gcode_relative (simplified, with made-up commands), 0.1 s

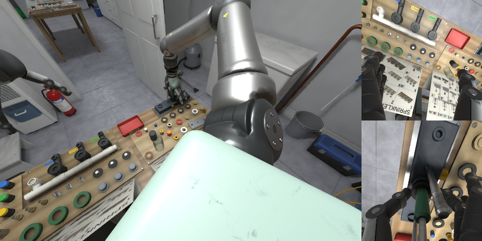R 479 -576 63, 0 0 -100, -100 0 0, 35, tips 0 -27 145, 23 80 144, 0 26 147, -23 80 144. L 557 -68 363, 0 0 -100, 0 -100 0, 126, tips 0 76 145, 23 -74 147, 0 -74 147, -23 -74 147. Camera 96 -67 621, 33 -52 -79, -84 -54 0

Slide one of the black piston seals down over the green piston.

T1 G91 G1 X0.0 Y0.0 Z0.0 A0.0 B0.0 C0.0 S20.3
T1 M100 (index) 0.0 2.0 -2.0
T1 M100 (ring) 0.0 2.0 -2.0
